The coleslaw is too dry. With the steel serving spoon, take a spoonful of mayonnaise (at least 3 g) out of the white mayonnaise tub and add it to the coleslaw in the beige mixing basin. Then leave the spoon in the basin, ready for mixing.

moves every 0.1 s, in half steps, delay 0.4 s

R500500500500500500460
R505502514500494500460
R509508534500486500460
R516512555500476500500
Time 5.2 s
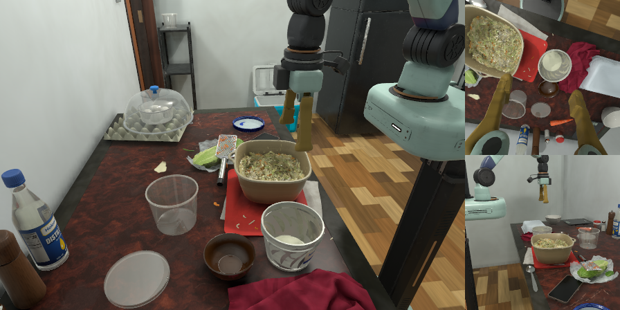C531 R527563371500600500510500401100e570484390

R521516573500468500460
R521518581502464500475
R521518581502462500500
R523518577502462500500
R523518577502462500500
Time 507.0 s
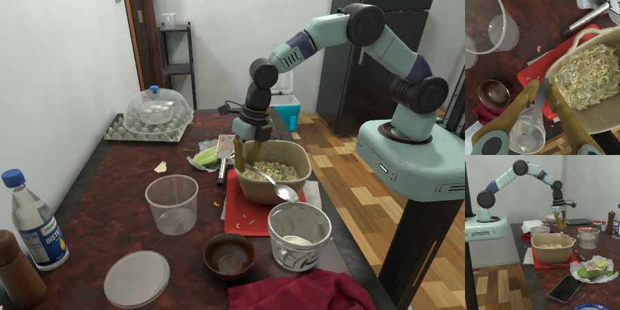C531 R504597398484599502577512563013e559516401

R521498577502516500500
R519498575504514500500
R519500575504514500500
R517500575506514502500
R515498573508514502500
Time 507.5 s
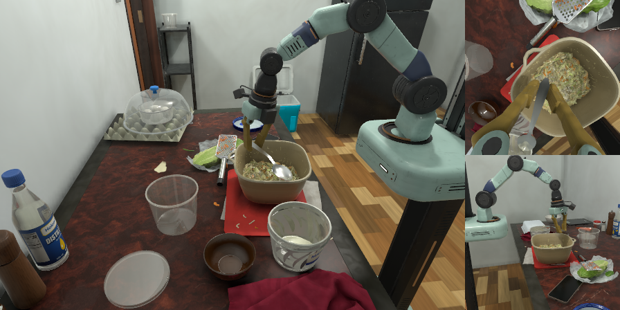C531 R510595420485599506588511546013e563512410

R513496572510514502500
R509496566514514503500
R504496552514510503500
R499496536512506504500
R499496518508504502500
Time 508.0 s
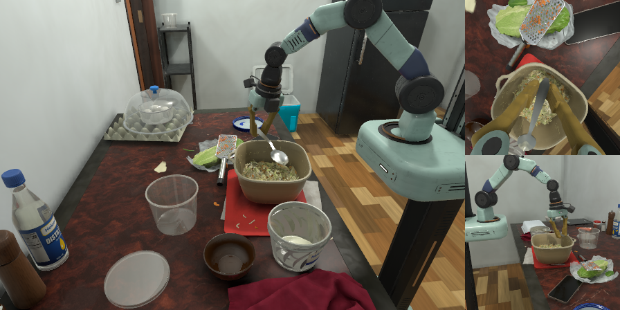C531 R515595439484598511593511534014e566512418

R500498506
hold
hold
hold
hold
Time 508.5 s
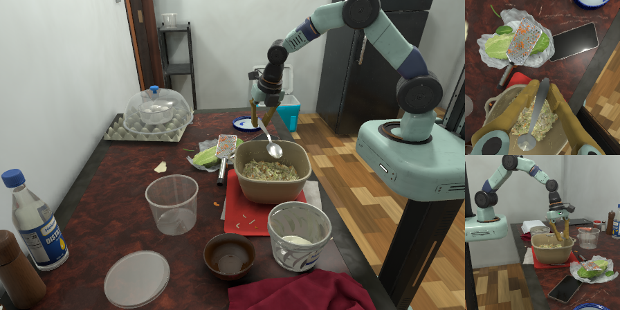C531 R517594451483596521596511527014e567512420

hold
R498494502508500502500
R496486502518500505500
R494478500528502507500
R492474498534502507500
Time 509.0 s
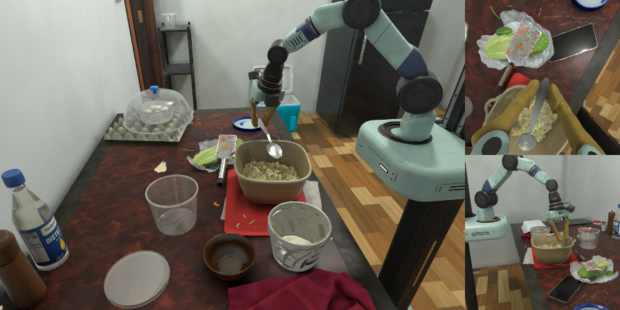C531 R517594452483596522596510527014e567512420

R492474494536502507500
R492476492536502509500
R492476490534500511500
R494478488534500509500
R495480486536502509500
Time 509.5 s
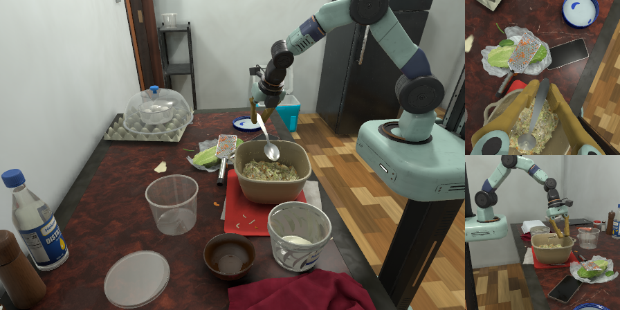C531 R515590452480589540596509528013e568509415

R495484484536502509500
R495486480536502509500
R495490478536502509500
R495498474536502511500
R497508474534500509500
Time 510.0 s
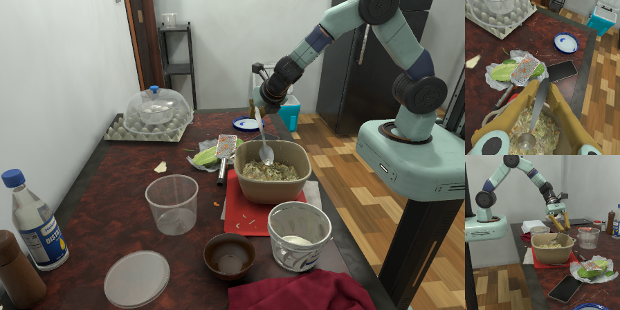C531 R514584449474570567595506530013e567509407

R499526478524500507500
R501540482514500503500
R507530468510500502500
R512508449508500502500
R514480447508500502500
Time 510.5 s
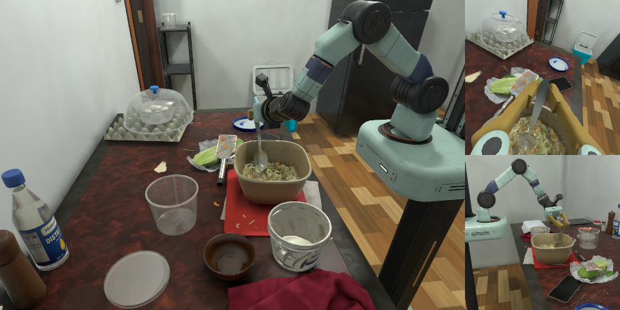C531 R513582442471541586595504531014e559517397

R510458458508500502500
R505446478
R502446496498502498500
R500456504494502498500
R500470506
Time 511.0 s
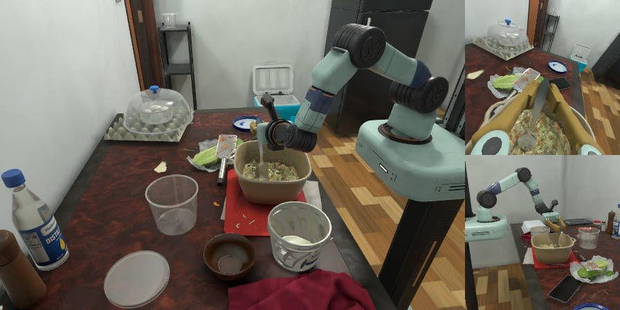C531 R514586432469530590595503531014e556525388

R500484504498500500500
hold
hold
hold
hold
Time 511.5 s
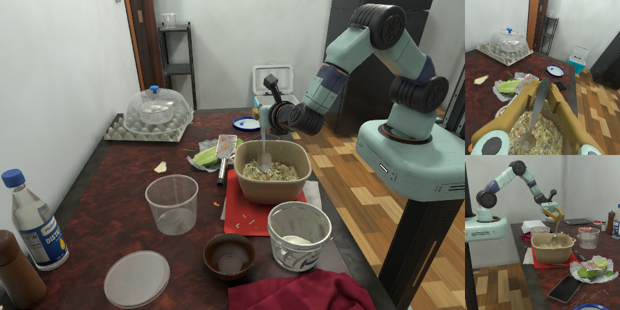C531 R515574430470531590595503531014e562516389

hold
hold
hold
hold
hold
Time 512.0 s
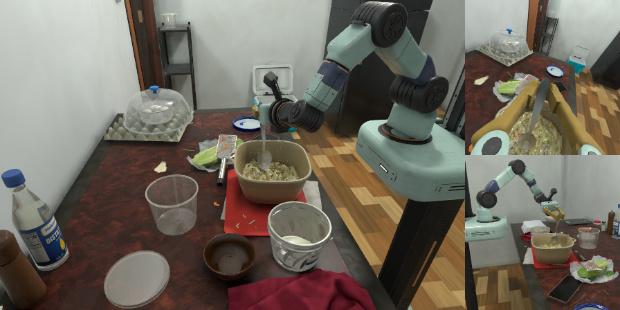C531 R515574430470531590595503531014e563516389

R504506512492504498500
R509514528482508499500
R516524541474512497500
R520530547470514497500
R522534547466514495500
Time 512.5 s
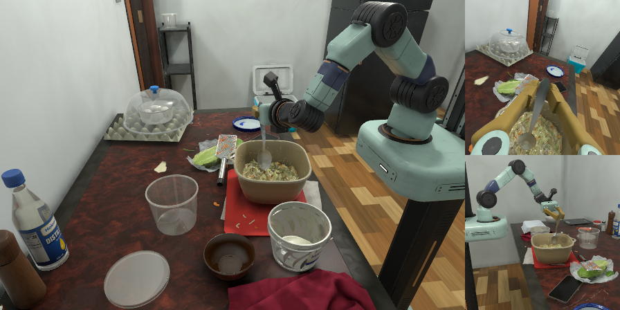C531 R515574430470531590595503531014e563516389

R522540545466514495500
R524548543466514497500
R522556541466512497500
R517574537466510497500
R511584530468510499500
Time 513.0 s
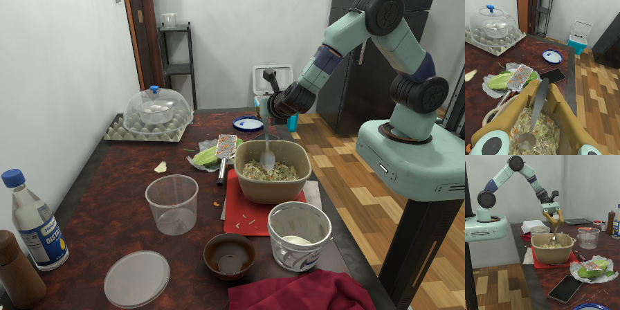C531 R519580440480553583598507520014e565511398

R507562518480506499500
R502530506492500500500
R500512500
R500508500
hold
